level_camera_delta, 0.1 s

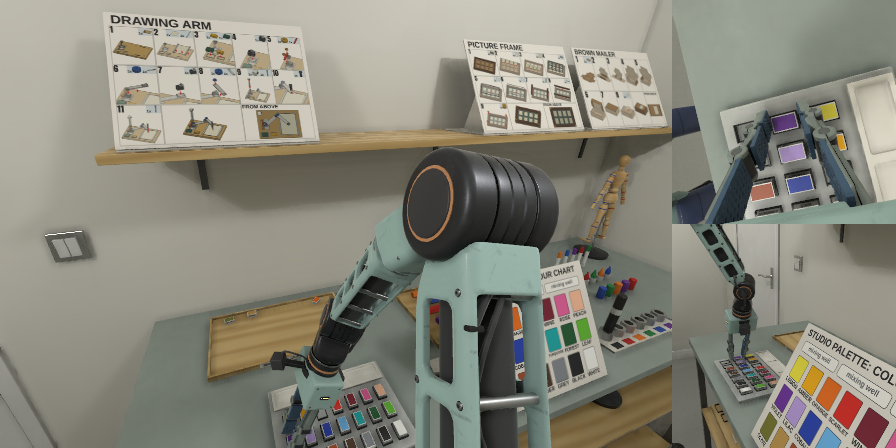R -89 624 387, -35 93 -12, -33 0 95, 34. Base. Camera 666, 0 39 92, 100 0 0

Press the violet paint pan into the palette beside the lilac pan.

R500494499500500500510 B500500500
